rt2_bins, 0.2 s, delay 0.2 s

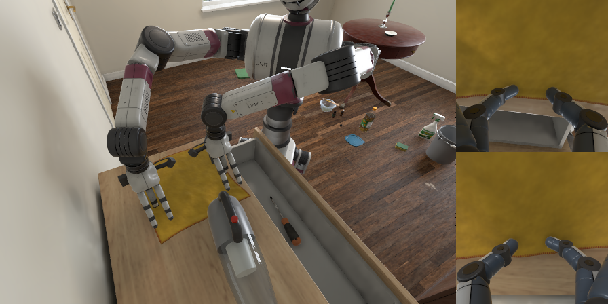R 660 -303 211, 0 0 -100, 65 76 0, 36, tips 0 -28 145, 23 103 129, 0 26 147, -23 103 129. L 480 -150 212, 0 0 -100, -65 -76 0, 36, tips 0 28 145, 23 -103 129, 0 -26 147, -23 -103 129. Camera 962 45 826, -65 -21 -73, -31 95 0

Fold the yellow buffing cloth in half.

0 128 128 126 128 128 128 182 128 128 128 128 128 128 128 128 128 128 128 128 128 128 127 128 128 128 182 128 128 128 128 128 128 128 128 128 128 128 128
